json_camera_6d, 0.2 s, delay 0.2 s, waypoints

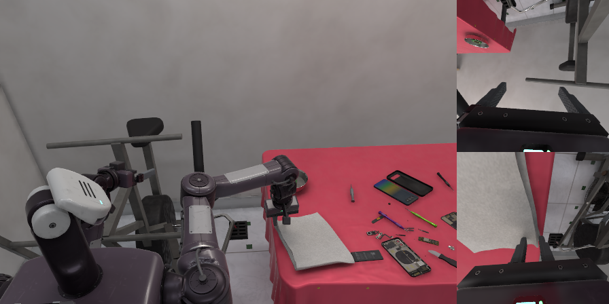R 187 252 1273, 5 68 73, -99 14 -6, 25. L -305 59 1156, 35 -17 92, -93 -12 34, 110. Camera 940, -9 -84 -53
{"right": {"position": [0.187, 0.252, 1.273], "rotation": [0.138, 0.723, -0.677, -0.989, 0.135, -0.057], "gripper": 0.025}, "left": {"position": [-0.305, 0.059, 1.156], "rotation": [-0.048, 0.978, 0.202, -0.934, -0.116, 0.337], "gripper": 0.110}}

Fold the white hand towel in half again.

{"right": {"position": [0.187, 0.244, 1.267], "rotation": [0.132, 0.725, -0.676, -0.990, 0.132, -0.051], "gripper": 0.025}, "left": {"position": [-0.304, 0.059, 1.156], "rotation": [-0.048, 0.978, 0.202, -0.934, -0.116, 0.339], "gripper": 0.110}}
